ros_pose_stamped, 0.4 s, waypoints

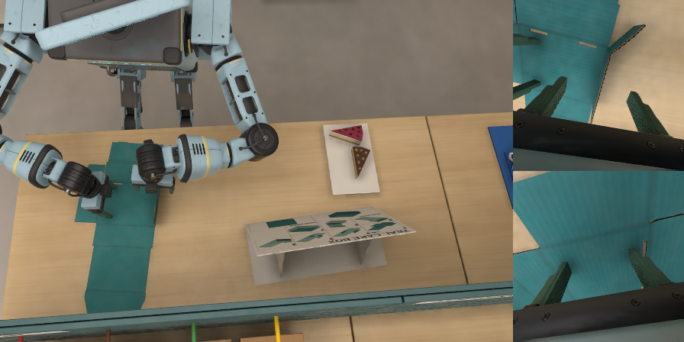R 488 -67 756, 0 21 -98, -100 1 0, 85. L 469 84 843, 0 -12 -99, 1 99 -12, 89. Base. Camera 904 338 2090, -37 4 -93, -2 100 5
right_pose: {position: {x: 0.4881, y: -0.0672, z: 0.7564}, orientation: {x: -0.699, y: 0.707, z: 0.073, w: 0.075}}
right_gripper: {position: 0.0852}
left_pose: {position: {x: 0.4689, y: 0.0840, z: 0.8428}, orientation: {x: 0.004, y: 0.998, z: -0.058, w: 0.003}}
left_gripper: {position: 0.0890}
base: {forward: 0.0000, left: 0.0000, turn_left: 0.000}

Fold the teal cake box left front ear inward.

right_pose: {position: {x: 0.4879, y: -0.0673, z: 0.7474}, orientation: {x: -0.698, y: 0.708, z: 0.071, w: 0.078}}
right_gripper: {position: 0.0850}
left_pose: {position: {x: 0.4419, y: 0.1295, z: 0.8407}, orientation: {x: 0.004, y: 1.000, z: -0.025, w: 0.002}}
left_gripper: {position: 0.0498}
base: {forward: -0.0001, left: -0.0001, turn_left: 0.000}
